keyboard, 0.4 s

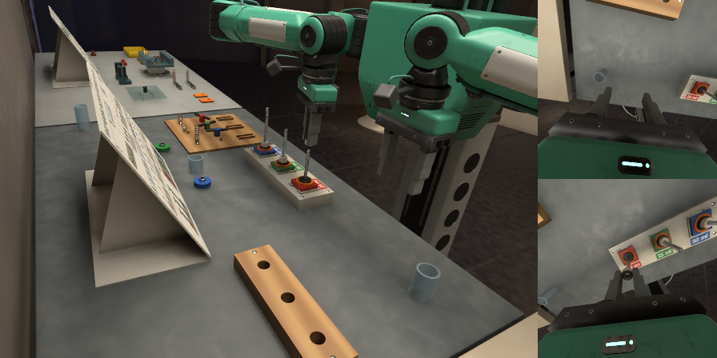R 112 303 763, 0 100 0, -23 0 97, 20. L 229 269 531, 0 100 0, -47 0 88, 57. Base. Camera 453, 3 48 88, 100 -7 0

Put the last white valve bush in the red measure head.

R> f9 x20
